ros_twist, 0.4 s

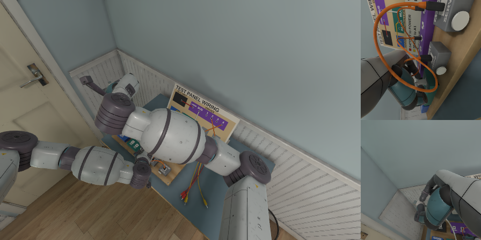R 663 199 479, 40 75 -53, 88 -47 0, 3, tips 26 40 134, 27 70 137, 9 56 78. L 631 149 61, 43 69 -58, -87 49 -7, 10, tips 25 -37 133, 26 -80 135, 8 -54 94. Base. Camera 233 -125 910, 60 9 -80, 18 -98 3

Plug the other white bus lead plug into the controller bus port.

right_twist: {linear: {x: 0.000, y: 0.000, z: 0.000}, angular: {x: 0.00, y: 0.00, z: 0.00}}
right_gripper: {position: 0.000}
right_thumb: {thumb_x: 0.000, thumb_y: 0.000, thumb_z: 0.000}
right_index: {index_x: 0.000, index_y: 0.000, index_z: 0.000}
right_middle: {middle_x: 0.000, middle_y: 0.000, middle_z: 0.000}
left_twist: {linear: {x: -0.108, y: -0.003, z: 0.134}, angular: {x: -0.03, y: 0.02, z: -0.01}}
left_gripper: {position: 0.010}
left_thumb: {thumb_x: 0.000, thumb_y: 0.000, thumb_z: 0.000}
left_index: {index_x: 0.000, index_y: 0.000, index_z: 0.000}
left_middle: {middle_x: 0.000, middle_y: 0.000, middle_z: 0.000}
cmd_vel: {linear: {x: 0.000, y: 0.000}, angular: {z: 0.000}}
